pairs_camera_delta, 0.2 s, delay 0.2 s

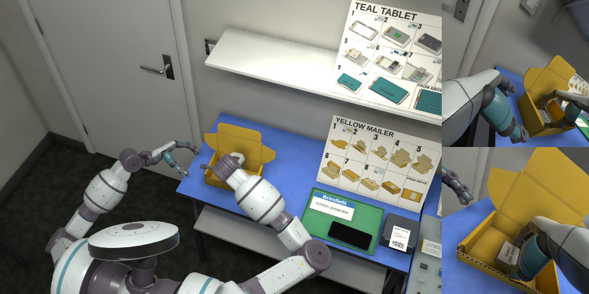R 58 120 1988, 6 61 79, 37 -75 55, 49, tips 21 22 153, 30 90 155, 6 91 154. L -129 61 2010, 88 47 11, -34 76 -56, 100, tips 21 2 153, 30 -118 155, 6 -118 154. Base. Camera 2487, -6 -61 -79

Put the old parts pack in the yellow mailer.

R: position x=-1 y=-1 z=-1 grip=-1 thumb thumb_x=+0 thumb_y=-1 thumb_z=+0 index index_x=+0 index_y=+1 index_z=+0 middle middle_x=+0 middle_y=+1 middle_z=+0 | L: position x=+0 y=+0 z=+0 grip=-1 thumb thumb_x=+0 thumb_y=+0 thumb_z=+0 index index_x=+0 index_y=+0 index_z=+0 middle middle_x=+0 middle_y=+0 middle_z=+0 | base forward=+0 left=+0 turn_left=+0.0
